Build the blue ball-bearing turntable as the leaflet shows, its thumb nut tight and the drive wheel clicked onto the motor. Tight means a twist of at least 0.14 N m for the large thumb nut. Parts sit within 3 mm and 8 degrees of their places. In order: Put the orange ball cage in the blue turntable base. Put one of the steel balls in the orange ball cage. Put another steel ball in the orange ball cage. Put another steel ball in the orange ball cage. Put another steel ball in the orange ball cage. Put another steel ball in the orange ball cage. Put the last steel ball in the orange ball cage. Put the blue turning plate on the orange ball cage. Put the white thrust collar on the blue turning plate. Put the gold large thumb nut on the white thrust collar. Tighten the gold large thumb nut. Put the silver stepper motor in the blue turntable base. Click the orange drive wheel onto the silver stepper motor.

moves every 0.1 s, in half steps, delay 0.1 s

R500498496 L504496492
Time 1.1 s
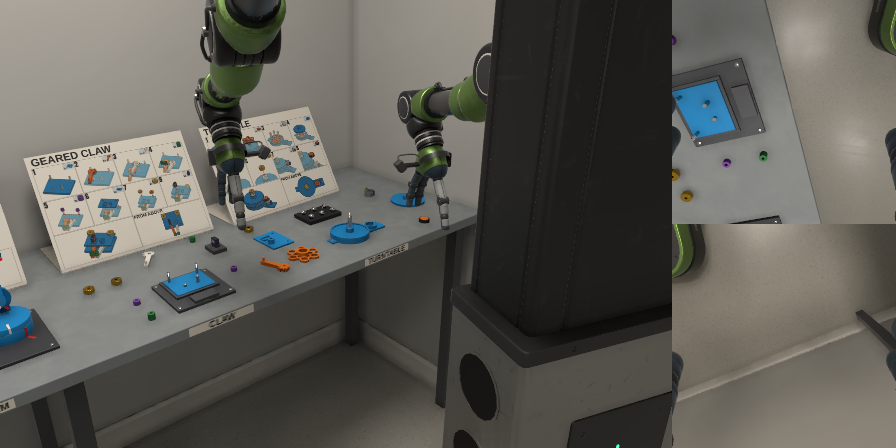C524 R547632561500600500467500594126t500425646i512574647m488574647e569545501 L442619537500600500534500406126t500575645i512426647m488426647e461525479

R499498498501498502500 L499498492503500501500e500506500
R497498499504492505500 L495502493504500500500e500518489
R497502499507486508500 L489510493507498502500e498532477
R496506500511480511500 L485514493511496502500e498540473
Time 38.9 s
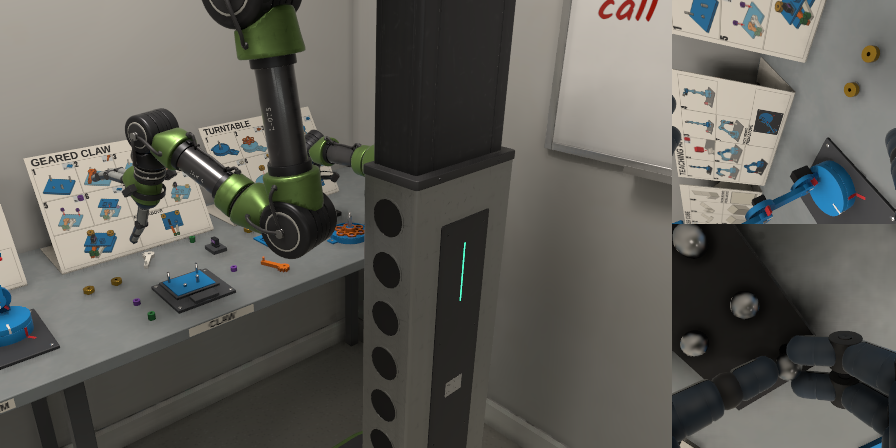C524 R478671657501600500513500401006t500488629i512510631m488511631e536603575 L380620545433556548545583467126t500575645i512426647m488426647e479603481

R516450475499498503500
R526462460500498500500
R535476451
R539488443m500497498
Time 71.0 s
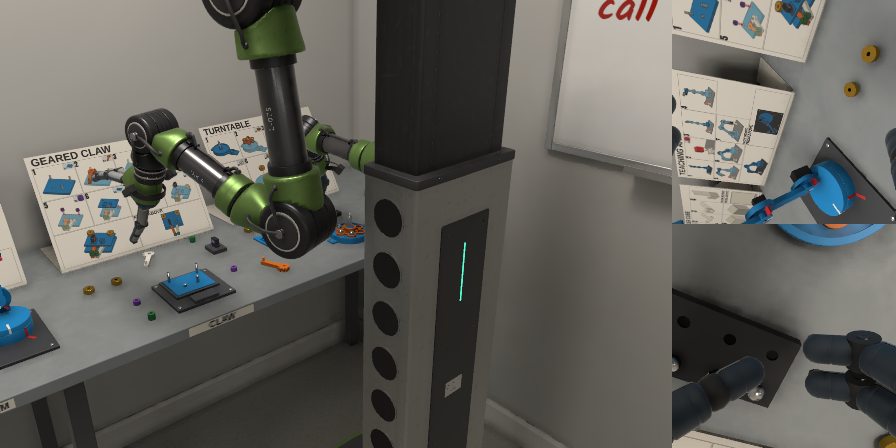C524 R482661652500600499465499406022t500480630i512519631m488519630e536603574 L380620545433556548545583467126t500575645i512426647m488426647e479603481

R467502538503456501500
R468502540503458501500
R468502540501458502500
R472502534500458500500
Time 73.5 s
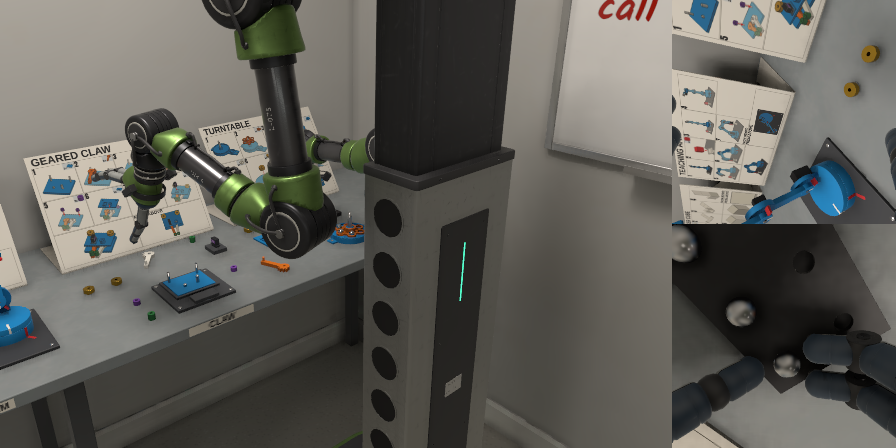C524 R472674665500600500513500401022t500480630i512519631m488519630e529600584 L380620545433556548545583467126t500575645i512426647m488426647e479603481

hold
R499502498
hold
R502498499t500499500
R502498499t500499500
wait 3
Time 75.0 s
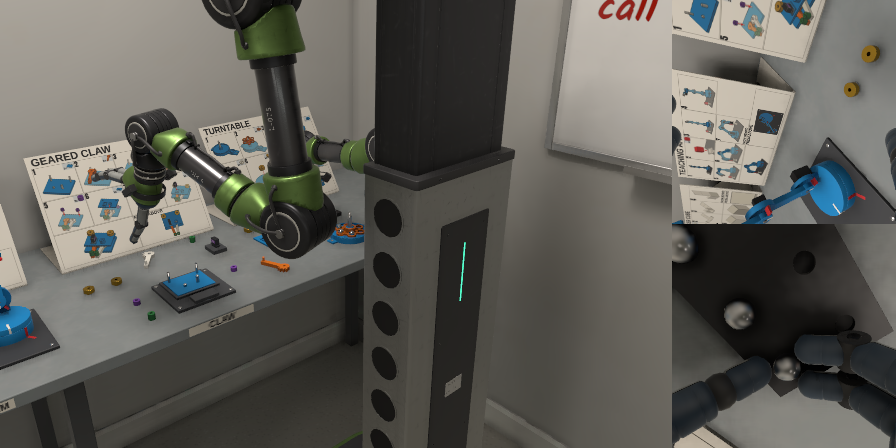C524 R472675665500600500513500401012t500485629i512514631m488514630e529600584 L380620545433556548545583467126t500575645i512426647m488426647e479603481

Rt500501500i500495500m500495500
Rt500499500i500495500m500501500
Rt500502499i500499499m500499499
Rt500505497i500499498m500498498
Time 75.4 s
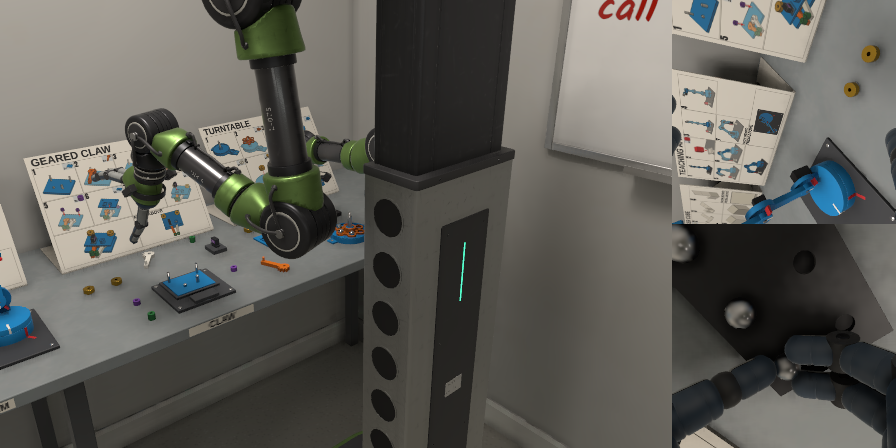C524 R472674665500600500513500401007t500487630i512509631m488511631e529600584 L380620545433556548545583467126t500575645i512426647m488426647e479603481

Rt500505498i500500499
Rt500503498
Rt500502499
hold
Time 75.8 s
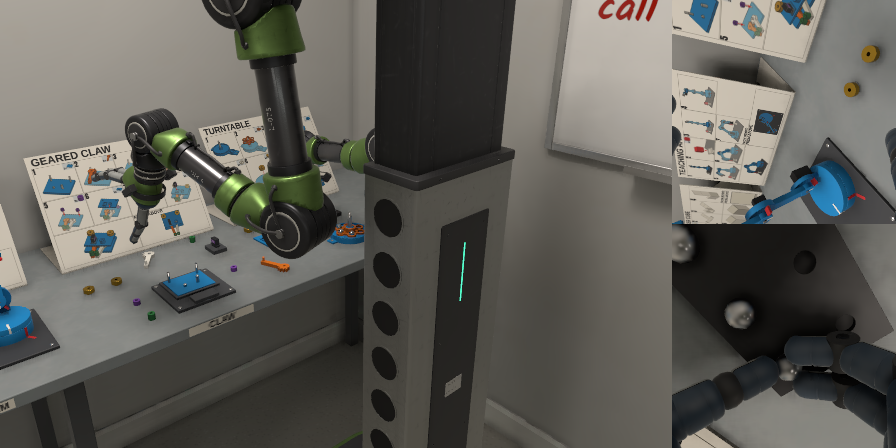C524 R472675665500600500513500401005t500488629i512509631m488512631e529600584 L380620545433556548545583467126t500575645i512426647m488426647e479603481

hold
R501488497
R500476496
R499458496
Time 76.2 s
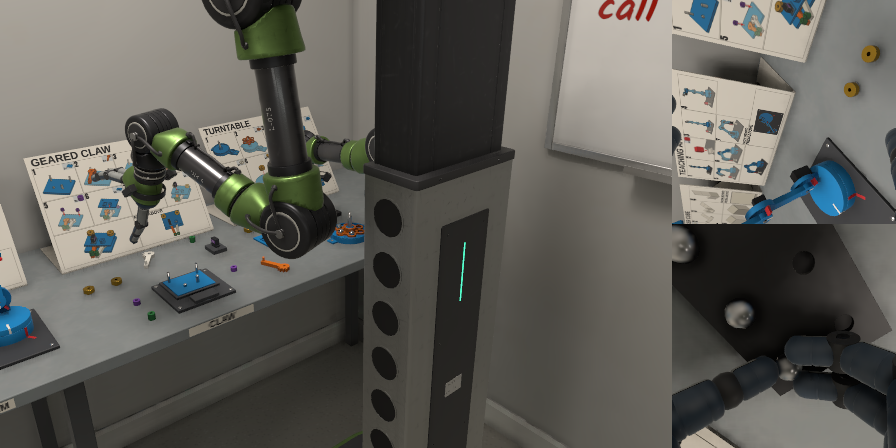C524 R472674665500600500512500401005t500488629i512509631m488512631e529600584 L380620545433556548545583467126t500575645i512426647m488426647e479603481

R502446495
R512442487
R523444475
R537454461
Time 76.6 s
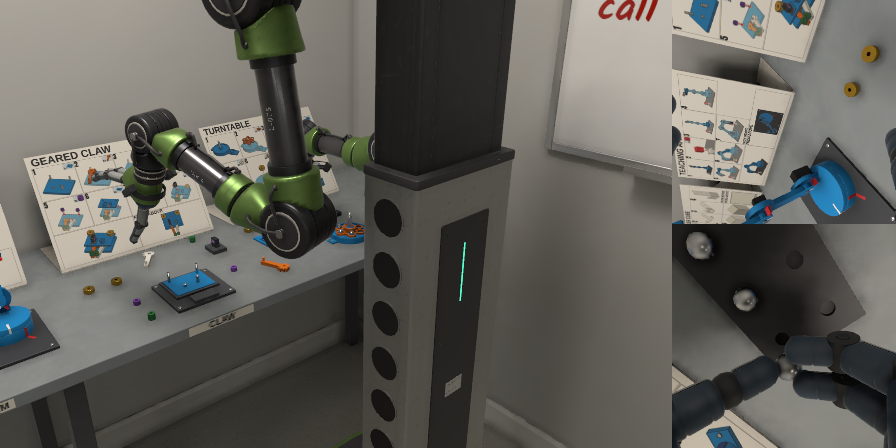C524 R472665664500600500513500401005t500488629i512509631m488512631e531601582 L380620545433556548545583467126t500575645i512426647m488426647e479603481

R546464451
R552472444i500499499m500496498
R553476442500498500500t500503499i500498499
R554478439
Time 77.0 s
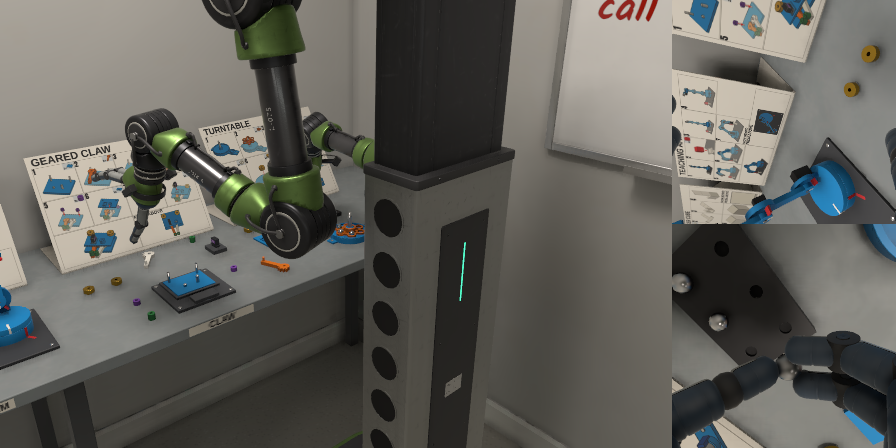C524 R480659656500600500513500401005t500488629i512509630m488512631e537603574 L380620545433556548545583467126t500575645i512426647m488426647e479603481

R557478440
R557478440
R556478443
R556482445
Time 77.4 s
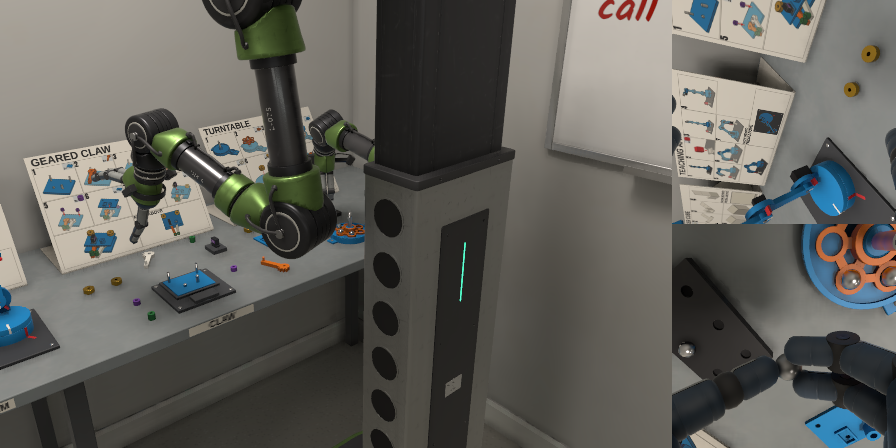C524 R489656646500600500514500401005t500488629i512509630m488512631e546605564 L380620545433556548545583467126t500575645i512426647m488426647e479603481

R557486447
R560490448
R562494449500498500500
R565498450
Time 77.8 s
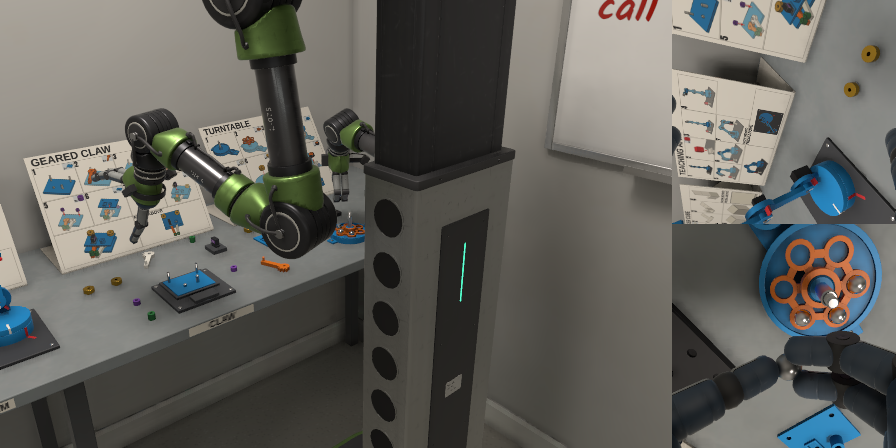C524 R499653638500600500513500401005t500488629i512509630m488512631e554605554 L380620545433556548545583467126t500575645i512426647m488426647e479603481

R566504454
R560518461
R550534469
R533548479
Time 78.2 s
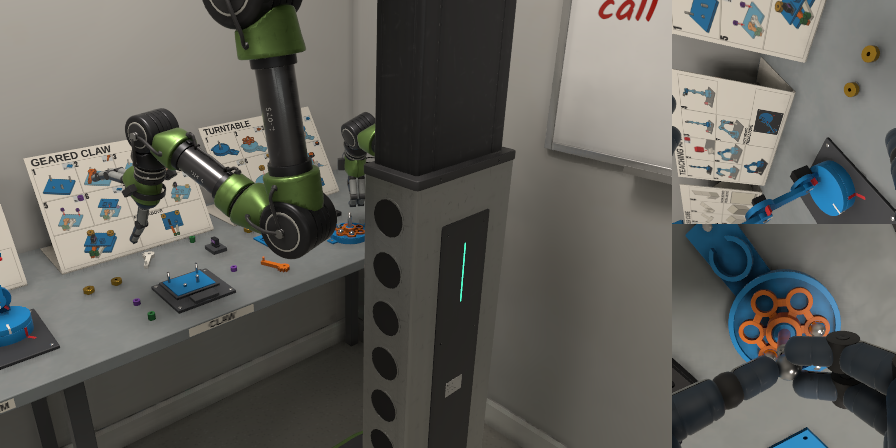C524 R510655630500600500514500401005t500488629i512509630m488512631e562603543 L380620545433556548545583467126t500575645i512426647m488426647e479603481

R519554487
R506548493
R502538495
R500524496
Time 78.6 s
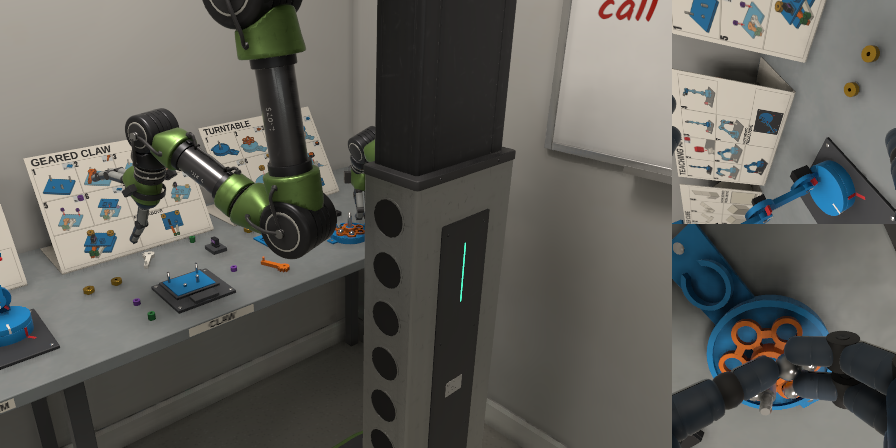C524 R513663628500600500514500401005t500488629i512509630m488512631e563601539 L380620545433556548545583467126t500575645i512426647m488426647e479603481

R499510496500500500500
hold
hold
hold
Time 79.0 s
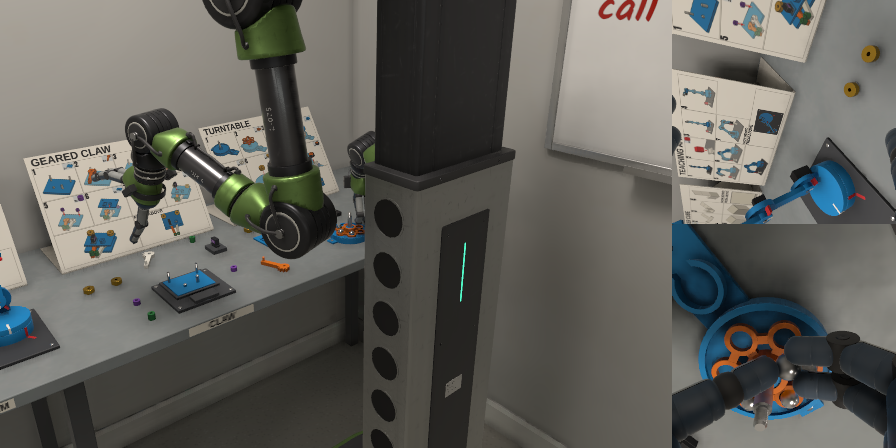C524 R512665628500600500514500401005t500488629i512509630m488512631e564601540 L380620545433556548545583467126t500575645i512426647m488426647e479603481

R502500499
R503504501
R503510501
R501514502
R499514503
R500514504
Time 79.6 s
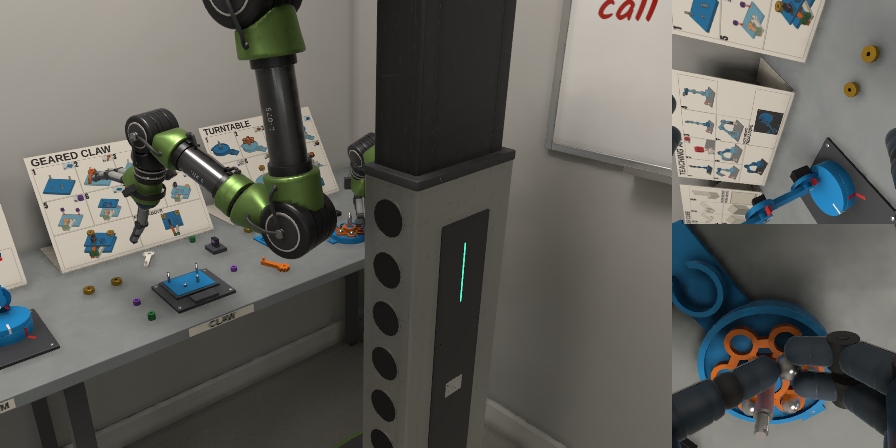C524 R513667628500600500514500401005t500488629i512509630m488512631e563602540 L380620545433556548545583467126t500575645i512426647m488426647e479603481

R500514504
R501516502m500495497
R500514500
R502514499
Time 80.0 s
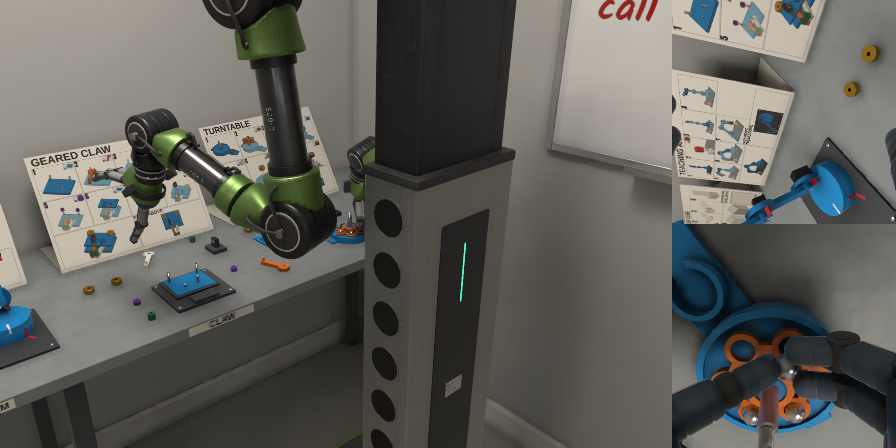C524 R512669629500600500514500401005t500488629i512509630m488512631e563602541 L380620545433556548545583467126t500575645i512426647m488426647e479603481

R500512500
R500510500
R499508498
R501506497
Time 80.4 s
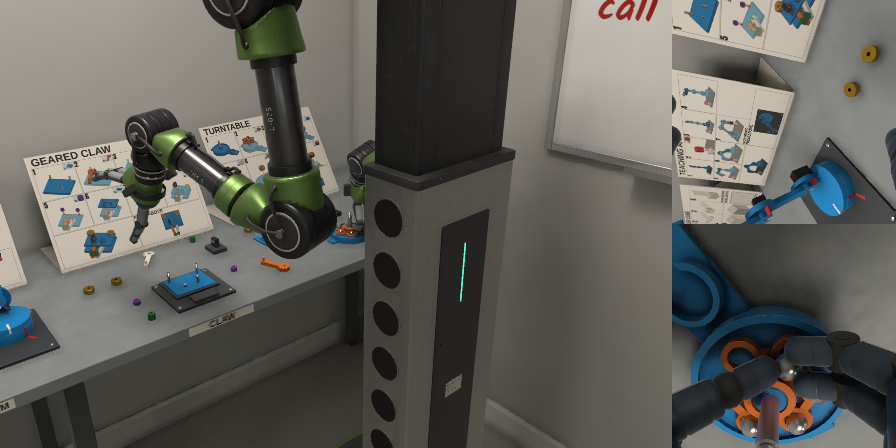C524 R512672629500600500514500401005t500488629i512509630m488512631e562602541 L380620545433556548545583467126t500575645i512426647m488426647e479603481

R501504497
hold
hold
Ri500499500
